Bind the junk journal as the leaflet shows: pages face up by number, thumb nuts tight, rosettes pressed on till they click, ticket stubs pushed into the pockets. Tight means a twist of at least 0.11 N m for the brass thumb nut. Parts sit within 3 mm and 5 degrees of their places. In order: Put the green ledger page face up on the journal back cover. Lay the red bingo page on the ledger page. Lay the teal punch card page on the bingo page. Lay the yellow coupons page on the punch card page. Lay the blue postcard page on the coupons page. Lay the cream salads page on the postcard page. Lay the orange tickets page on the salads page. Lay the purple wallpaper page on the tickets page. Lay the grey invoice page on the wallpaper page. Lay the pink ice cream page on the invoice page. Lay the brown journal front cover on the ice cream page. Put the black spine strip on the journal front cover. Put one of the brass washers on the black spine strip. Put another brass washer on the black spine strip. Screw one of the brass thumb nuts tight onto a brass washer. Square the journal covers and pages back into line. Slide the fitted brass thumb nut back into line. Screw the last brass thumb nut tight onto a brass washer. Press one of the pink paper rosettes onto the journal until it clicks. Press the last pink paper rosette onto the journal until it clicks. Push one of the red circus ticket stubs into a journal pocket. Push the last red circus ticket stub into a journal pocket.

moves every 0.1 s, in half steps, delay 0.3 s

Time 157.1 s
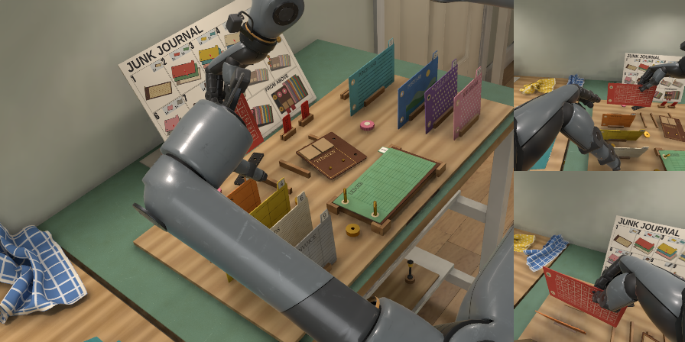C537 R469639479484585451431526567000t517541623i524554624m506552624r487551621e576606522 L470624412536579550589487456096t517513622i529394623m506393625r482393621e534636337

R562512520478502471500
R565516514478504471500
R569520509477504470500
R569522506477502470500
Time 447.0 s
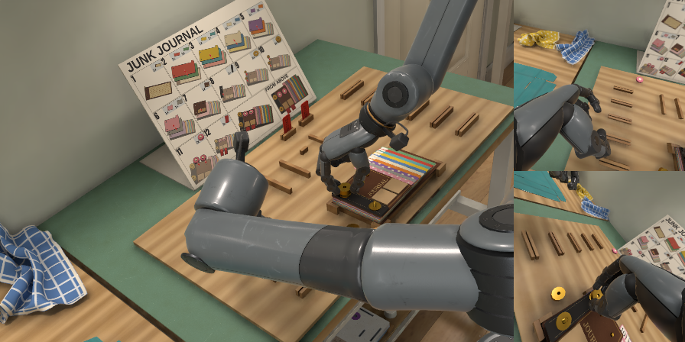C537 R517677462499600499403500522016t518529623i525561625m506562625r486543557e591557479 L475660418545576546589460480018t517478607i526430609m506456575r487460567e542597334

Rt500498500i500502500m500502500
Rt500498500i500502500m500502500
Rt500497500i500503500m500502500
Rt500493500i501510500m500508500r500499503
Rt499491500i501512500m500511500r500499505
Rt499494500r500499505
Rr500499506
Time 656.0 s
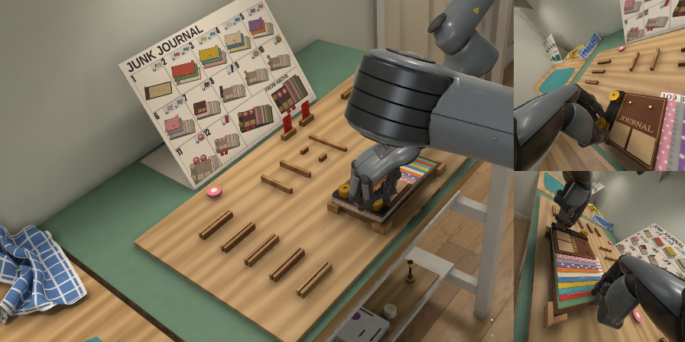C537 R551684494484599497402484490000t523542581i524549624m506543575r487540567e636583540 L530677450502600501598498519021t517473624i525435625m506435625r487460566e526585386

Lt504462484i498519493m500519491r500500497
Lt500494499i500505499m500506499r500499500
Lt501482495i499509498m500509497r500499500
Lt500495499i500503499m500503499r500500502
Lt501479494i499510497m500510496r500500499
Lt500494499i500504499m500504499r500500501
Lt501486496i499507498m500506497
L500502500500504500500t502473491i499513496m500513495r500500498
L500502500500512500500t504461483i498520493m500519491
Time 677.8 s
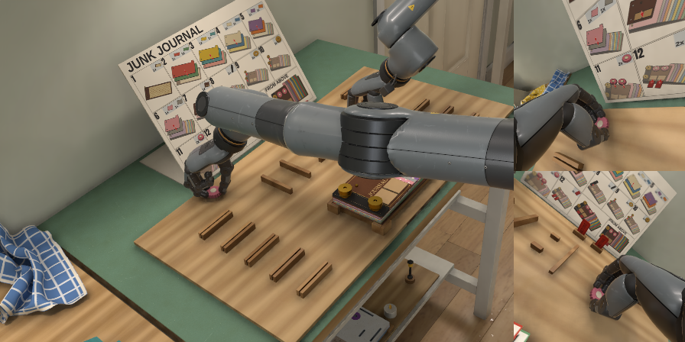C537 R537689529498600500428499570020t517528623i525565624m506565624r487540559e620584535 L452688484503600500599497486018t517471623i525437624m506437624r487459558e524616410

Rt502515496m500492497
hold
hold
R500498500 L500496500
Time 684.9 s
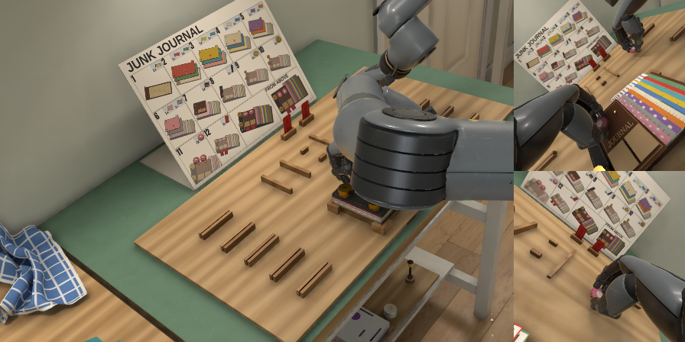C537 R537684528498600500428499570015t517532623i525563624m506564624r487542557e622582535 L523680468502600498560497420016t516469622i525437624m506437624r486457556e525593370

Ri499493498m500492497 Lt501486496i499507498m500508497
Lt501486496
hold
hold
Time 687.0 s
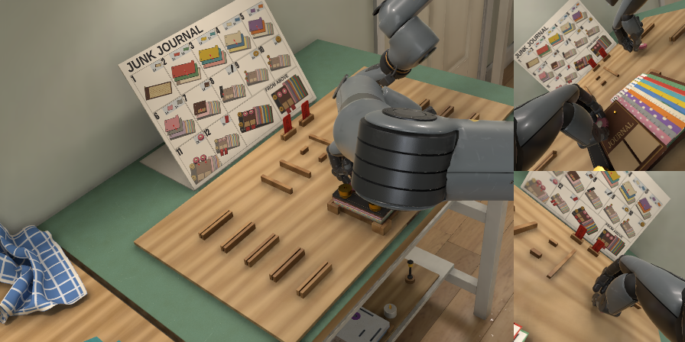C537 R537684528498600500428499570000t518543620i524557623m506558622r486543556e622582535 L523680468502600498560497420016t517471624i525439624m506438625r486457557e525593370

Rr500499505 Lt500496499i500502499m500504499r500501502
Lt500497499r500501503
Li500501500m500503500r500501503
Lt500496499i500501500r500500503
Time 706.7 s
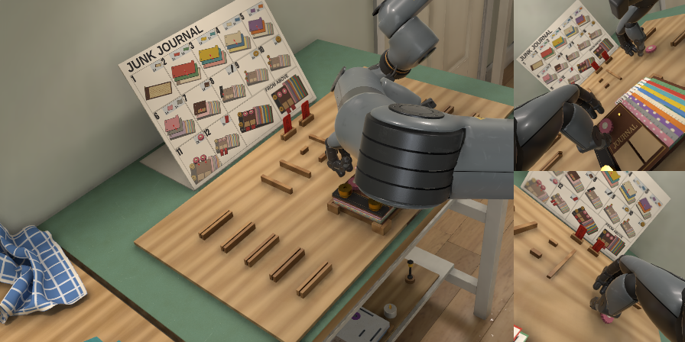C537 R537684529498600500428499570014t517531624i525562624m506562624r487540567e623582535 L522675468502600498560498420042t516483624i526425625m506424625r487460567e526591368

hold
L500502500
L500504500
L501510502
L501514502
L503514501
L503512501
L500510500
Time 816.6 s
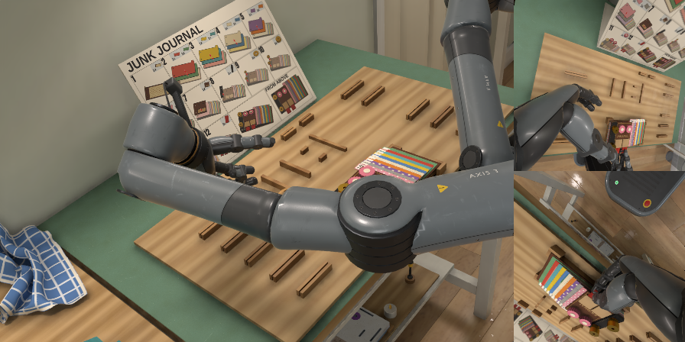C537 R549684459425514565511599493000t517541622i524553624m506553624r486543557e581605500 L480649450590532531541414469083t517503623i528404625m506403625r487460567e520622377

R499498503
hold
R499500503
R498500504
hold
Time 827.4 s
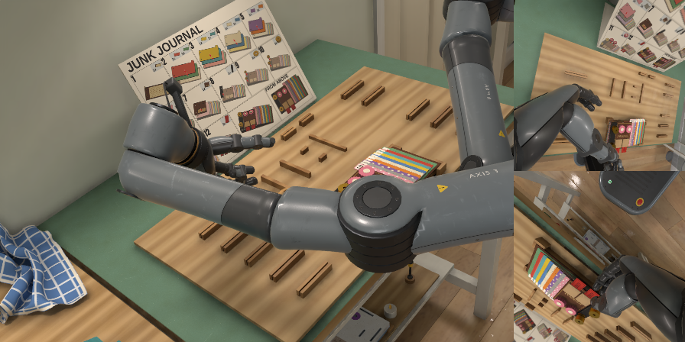C537 R546680448425514564512599492012t517533623i525561624m506561625r487541567e579607492 L480649450590531531541414469083t517503623i528404625m506403625r487460567e520622377

R505458507493484490500
R502458513493482490500t500494500i501506500m500506500
R498460526493482490500t500497500i500503500m500503500
R494464541492480488500t500493500i501507500m500507500
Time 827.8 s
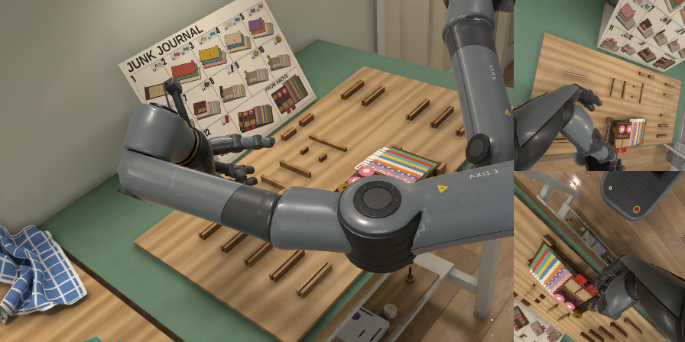C537 R548674447420521556519598490019t517529623i525565624m506565624r487541567e582601499 L480649450590531531541414469083t517503623i528404625m506403625r487460567e520622377

R490468553491480487500t500497500i500502500m500502500
R487470562492480488500t500493500i501507500m500507500
R484470565492478488500t500498500i500502500m500502500
R484470565492478488500t500493500i501507500m500507500
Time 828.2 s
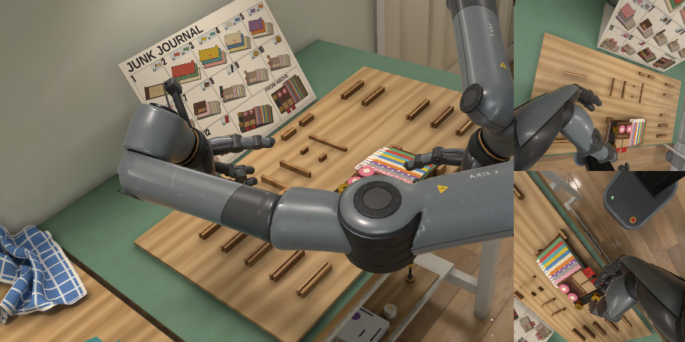C537 R547666453415531542528595488031t517523623i526571624m506571624r487541567e591596516 L480649450590531531541414469083t517503623i528404625m506403625r487460567e520622377

R484470565492480488500t500498500i500502500m500502500
R491472564492482488500t500493500i501507500m500507500
R500474563493484490500t500498500i500502500m500502500
R514476563497490495500t500493500i501507500m500507500e579492538
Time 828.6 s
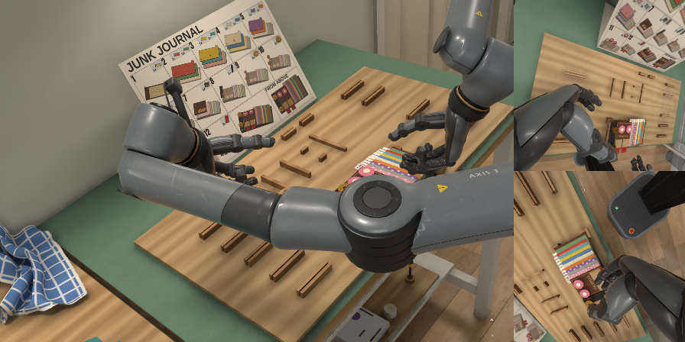C537 R544660467413541526539591487042t517518623i526576624m506576624r487541567e608594533 L480649450590531531541414469083t517503623i528404625m506403625r487460567e520622377

R526476562499496498500t500498500i500501500m500501500
R531476563t500493500i501506500m500506500
R536478563t500498500i500501500m500501500
R537478564t500493500i501507500m500507500
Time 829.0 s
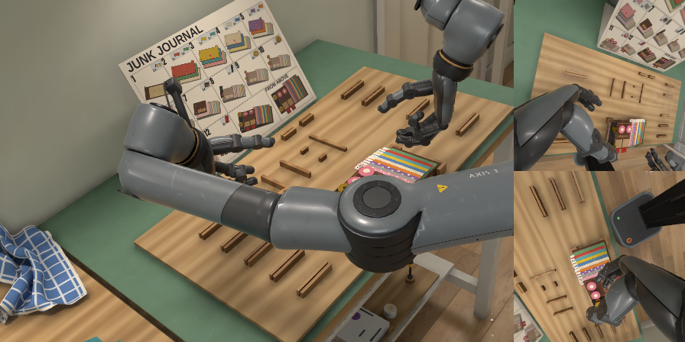C537 R545654480413547516545588487053t517512623i527582624m506582625r487541567e626593542 L480649450590531531541414469083t517503623i528404625m506403625r487460567e520622377

R536478563t500498500i500502500m500502500
R534478559t500493500i501506500m500507500
R531480552t500498500i500501500m500502500
R522486539t500493500i501507500m500507500
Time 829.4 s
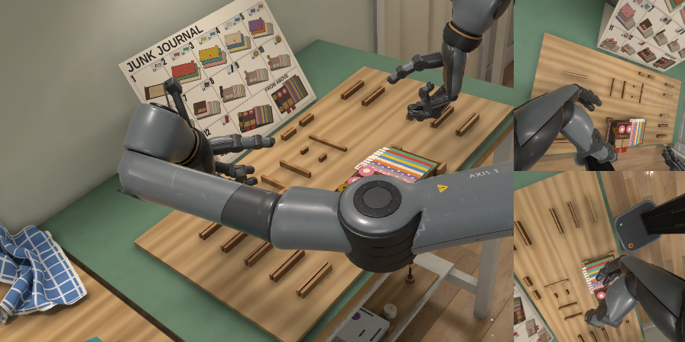C537 R554649496413547515545588487064t517507623i527587625m506587625r487541567e646593546 L480649450590531531541414469083t517503623i528404625m506403625r487460567e520622377

R514492524t500490500i501510500m500510500
R505496511t500485499i501514500m500515500
Rt501488498i501511499m500513500
R500500500i501507499
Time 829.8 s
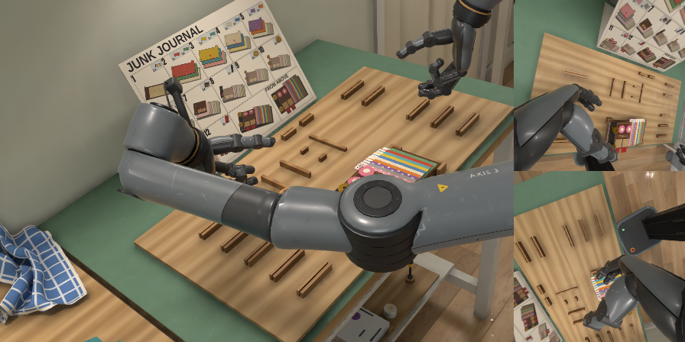C537 R559645504413547515545588487074t516502624i528592625m506592625r487541567e659593545 L481649450590532531541414469083t517503623i528404625m506403625r487460567e520622377

hold
hold
Rt500499500
hold
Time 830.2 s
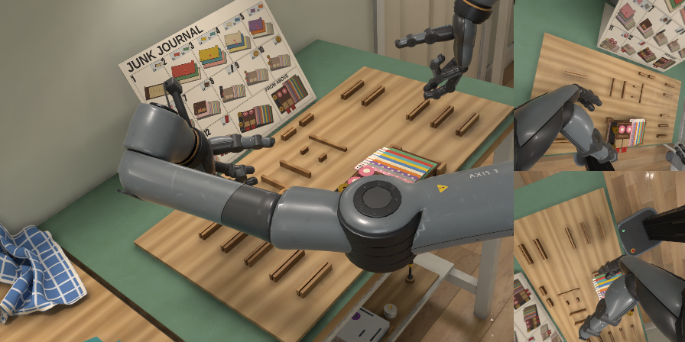C537 R559645505413547516546588487096t517488622i529606624m506607625r487541567e659593545 L480649450590531531541414469083t517503623i528404625m506403625r487460567e520622377

hold
hold
R497502499501496497500
R492506498502494496500
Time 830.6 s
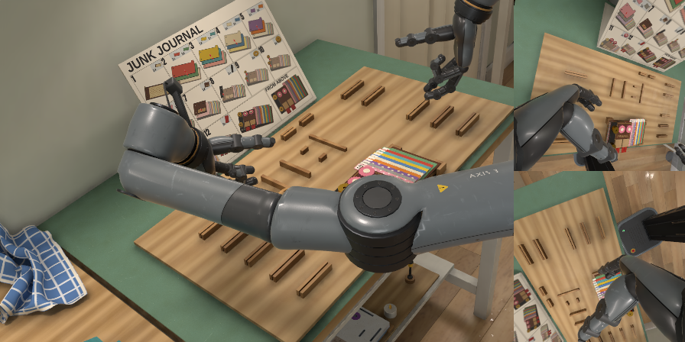C537 R559645505413547516546588487096t517487622i529605624m506607625r487541567e659593545 L480649450590532531541414469083t517503623i528404625m506403625r487460567e520622377

R483510497504488492500
R475514495505482487500
R469518494506476481500
R466522492508472480500
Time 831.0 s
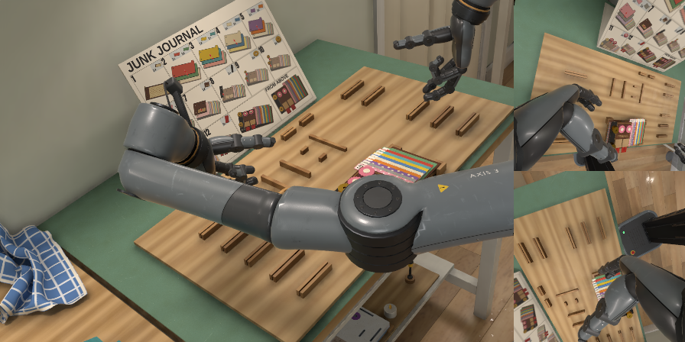C537 R557646505414550512549587491096t517487622i529605624m506607625r487541567e656593546 L481649450590532531541414469083t517503623i528404625m506403625r487460567e520622377

R464522490510472479500e436502495
R464522490510472479500
R463520492508472480500
R464522493508472480500
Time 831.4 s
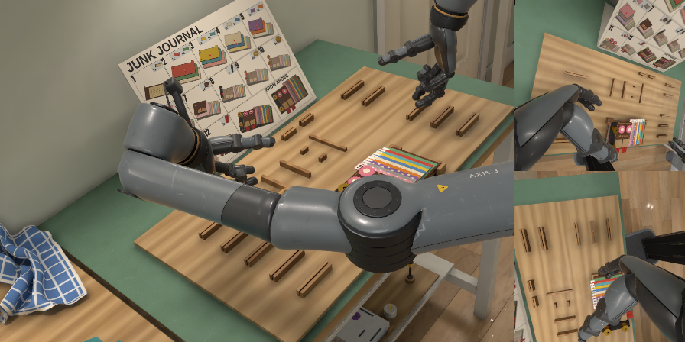C537 R550652502423564497563577509096t517487622i529605624m506607625r487541567e643595546 L480650450590532531541414470083t517503623i528404625m506403625r487460567e520622377

R464522493508470480500
R463522492508470480500
R462522490510472479500
R462522490511472480500
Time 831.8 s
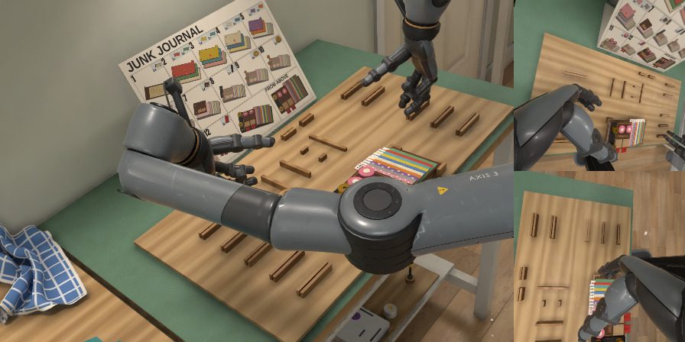C537 R543657501434574487570567526096t517487622i529605624m506607625r487541567e629597544 L480649450590532531541414470083t517503623i528404625m506403625r487460567e520622377

R462522490509472482500
R464522490508472480500
R464522490508472480500
R464524490509472482500
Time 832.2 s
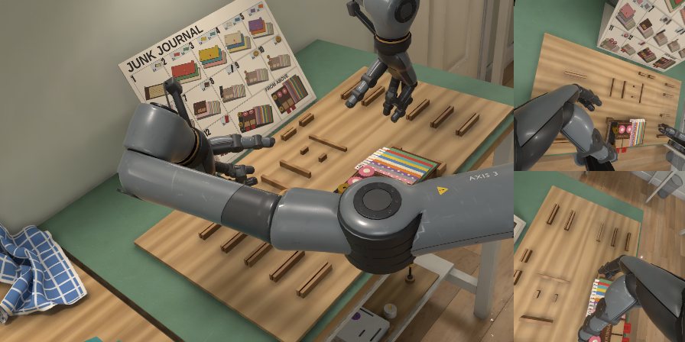C537 R534663498453586479571551548096t517487622i529605624m506607625r487541567e615599538 L480649450590532531541414469083t517503623i528404625m506403625r487460567e520622377

R467526491509476482500
R473524492507480485500
R482526495506486491500
R491528497504490495500
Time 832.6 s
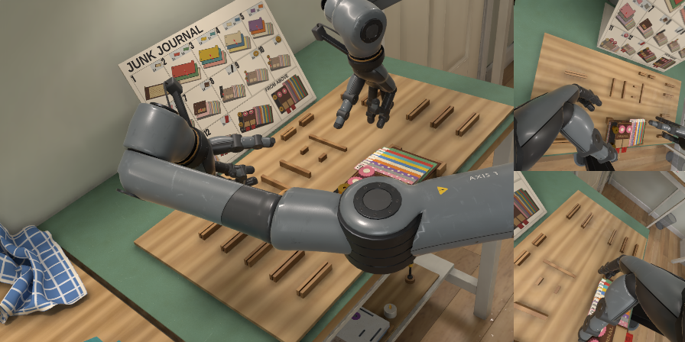C537 R528667496469592476567539563096t517487622i529605624m506607625r487541567e602601529 L480649450590532531541414469083t517503623i528404625m506403625r487460567e520622377

R498530497
R501530497
R502528499
R502522499
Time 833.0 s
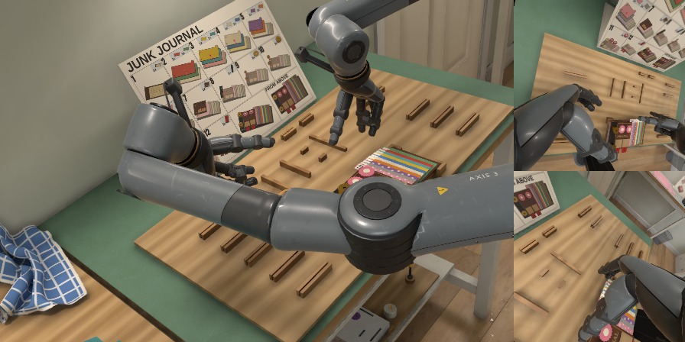C537 R526674496476594477564533569096t517487622i529605624m506607625r487541567e597604526 L480649450590532531541414469083t517503623i528404625m506403625r487460567e520622377

R502518499
R502514499
R502508499
R501504502
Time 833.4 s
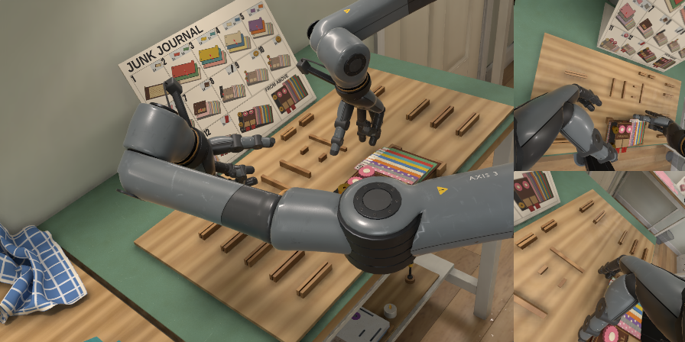C537 R526679495476594477564534569096t517487622i529605624m506607625r487541567e597606526 L480649450590532531541414469083t517503623i528404625m506403625r487460567e520622377

R501502502
hold
hold
R502500499
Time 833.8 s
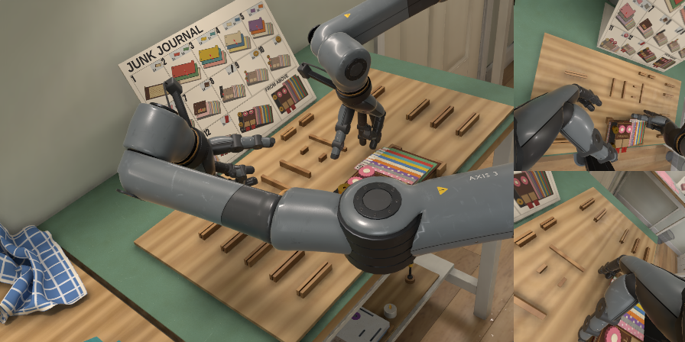C537 R526680495476594477564534569096t517487622i529605624m506607625r487541567e597607526 L480649450590532531541414469083t517503623i528404625m506403625r487460567e520622377

R502500496
R502500496
R502502496
R502502496
R505500497
R503500498
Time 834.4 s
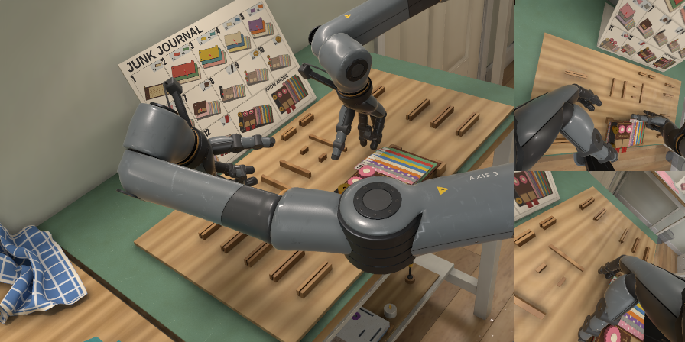C537 R526680495475594477564534569096t517487622i529605624m506607625r487541567e597607526 L480649450590532531541414469083t517503623i528404625m506403625r487460567e520622377

R502500499
R502500499
R503500498
hold
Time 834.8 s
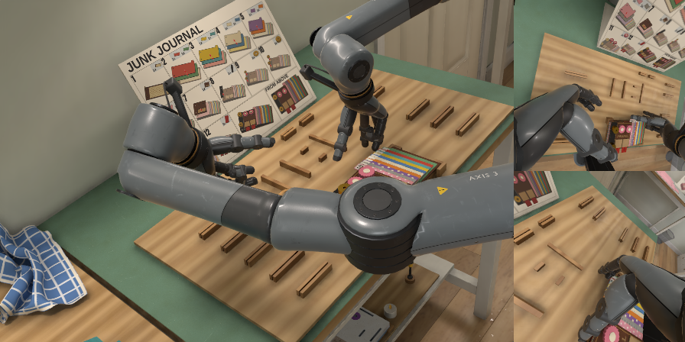C537 R527681494475594477564534569096t517487622i529605624m506607625r487541567e597607526 L480649450590532531541414469083t517503623i528404625m506403625r487460567e520622377

R501498497
R502500496
hold
R503500498
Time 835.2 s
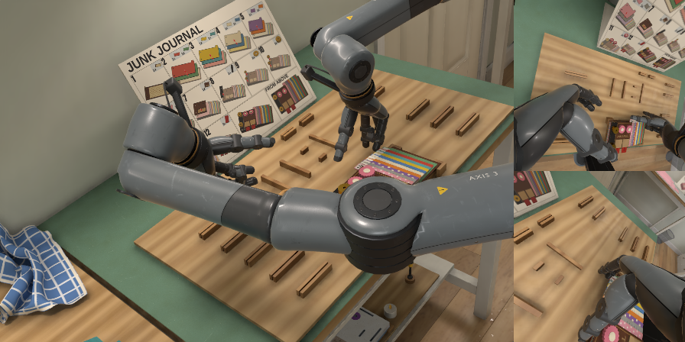C537 R527680494475594477564534569096t517487622i529605624m506607625r487541567e597607526 L480649450590532531541414469083t517503623i528404625m506403625r487460567e520622377

Rm500499500
hold
hold
hold
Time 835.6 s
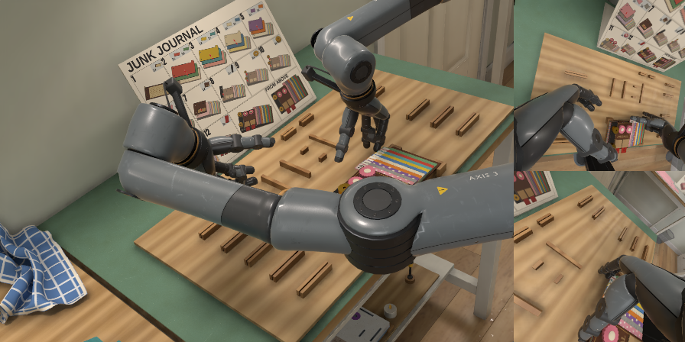C537 R528681493476594477564534569096t517487622i529605624m506607625r487541567e597607526 L480649450590532531541414469083t517503623i528404625m506403625r487460567e520622377

R499498503
R496498505
R493496507
R495490506
R496480508
R498468508
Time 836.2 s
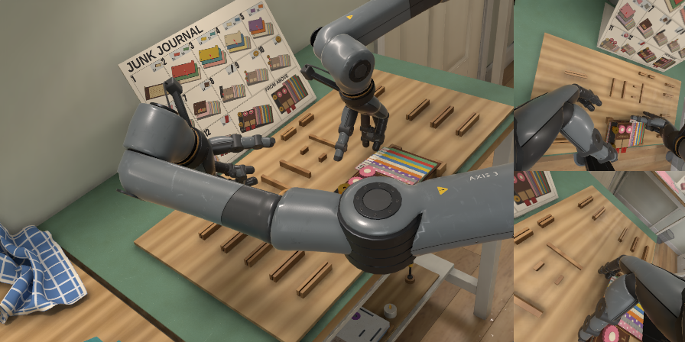C537 R527680494476594477564534569096t517487622i529605624m506607625r487541567e597607526 L480649450590532531541414469083t517503623i528404625m506403625r487460567e520622377

R501460509
R506454513
R511452516
R519450521
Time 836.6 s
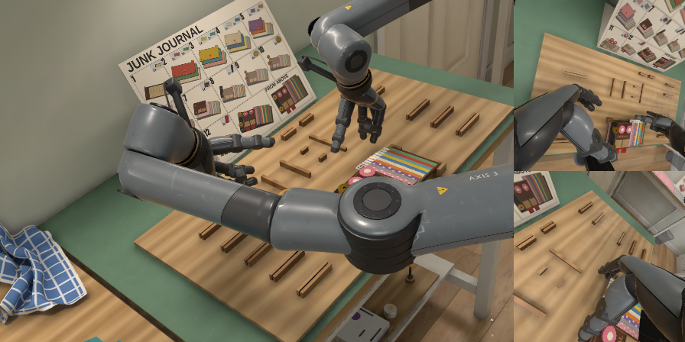C537 R526674496476594477564534569096t517487622i529605624m506607625r487541567e598604526 L480649450590532531541414469083t517503623i528404625m506403625r487460567e520622377

R524448527
R526444531
R530444533
R530444533
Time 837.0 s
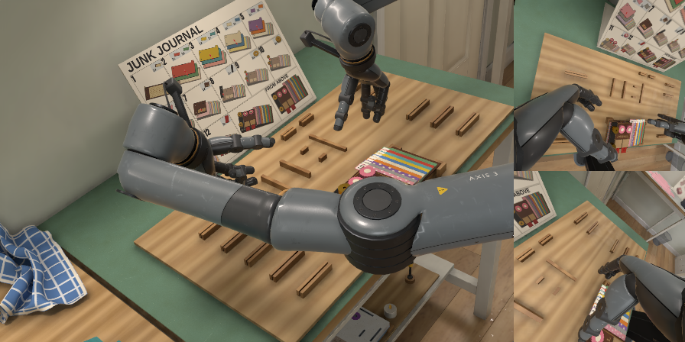C537 R530663501475594477564534569096t517487622i529605624m506607625r487541567e603599530 L480649450590531531541414469083t517503623i528404625m506403625r487460567e520622377

R529446531
R525448529e533472513
R524454527
R518468519
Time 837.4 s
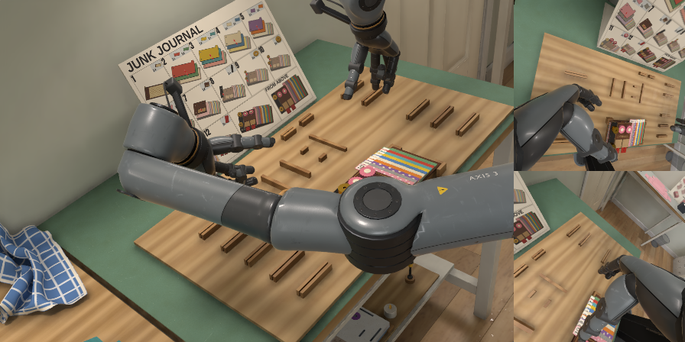C537 R536651508475594477564534569096t517487622i529605624m506607625r487541567e612593534 L480649450590531531541414469083t517503623i528404625m506403625r487460567e520622377

R512480511
hold
hold
hold
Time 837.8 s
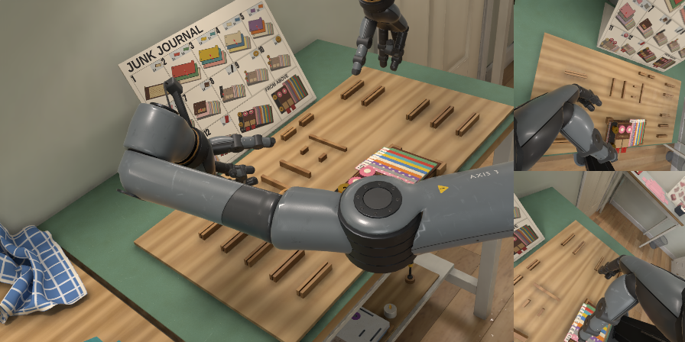C537 R540643512475594477564534569096t517487622i529605624m506607625r487541567e617589536 L480649450590532531541414469083t517503623i528404625m506403625r487460567e520622377

hold
hold
hold
hold
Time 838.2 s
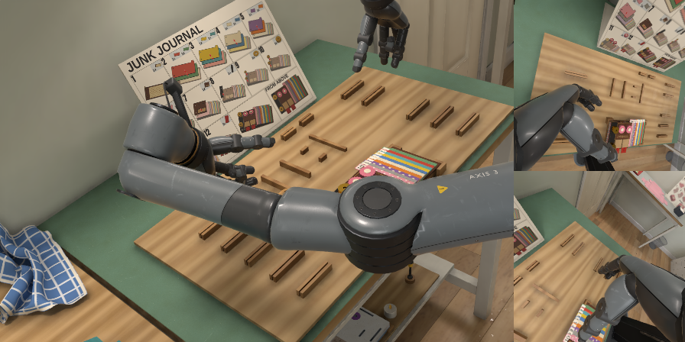C537 R540643512476594477564534569096t517487622i529605624m506607625r487541567e617589536 L480649450590532531541414469083t517503623i528404625m506403625r487460567e520622377

hold
hold
hold
hold
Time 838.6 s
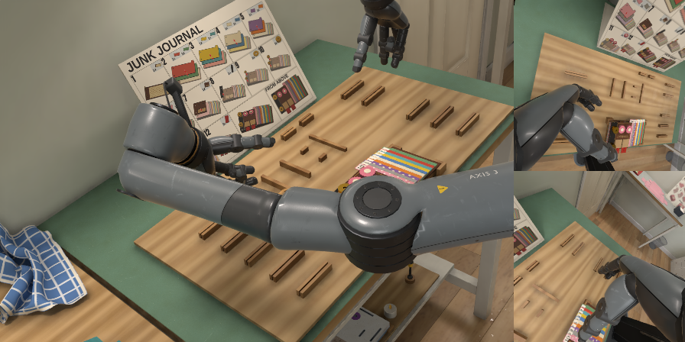C537 R540643512476594477564534569096t517487622i529605624m506607625r487541567e617589536 L480649450590532531541414469083t517503623i528404625m506403625r487460567e520622377

hold
hold
hold
hold
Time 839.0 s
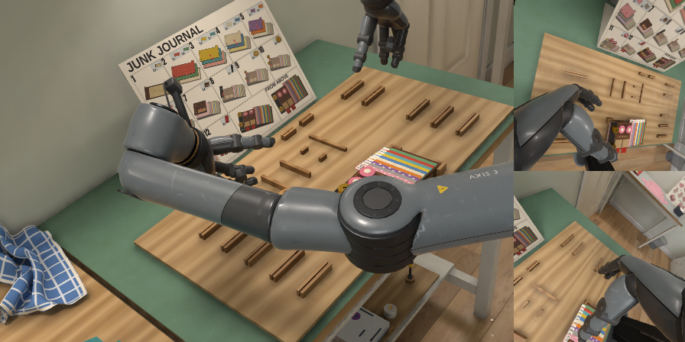C537 R540643512476594477564534569096t517487622i529605624m506607625r487541567e617589536 L480649450590532531541414469083t517503623i528404625m506403625r487460567e520622377

done
